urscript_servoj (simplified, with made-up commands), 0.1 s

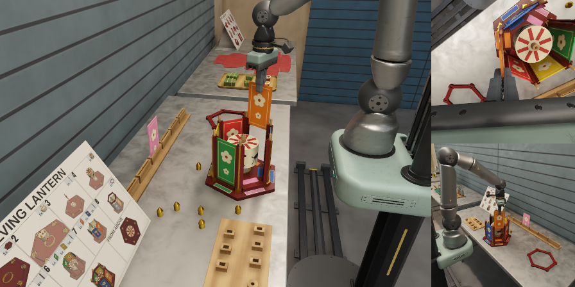R joints 14 -1 6 126 1 55 -161, 386 -50 1126, 0 1 -100, 46 89 1, 2. Torso joints 595. Base. Camera 323 952 1514, 18 -84 -52, -98 -20 0
servoj([0.2511, -0.0117, 0.1008, 2.1947, 0.0126, 0.9588, -2.8179])
rq_move(251)
set_torso([0.595])
set_base([0.000, 0.000, 0.0000])

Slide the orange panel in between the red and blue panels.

servoj([0.2500, 0.0339, 0.0988, 2.2409, 0.0077, 0.8658, -2.8165])
rq_move(255)
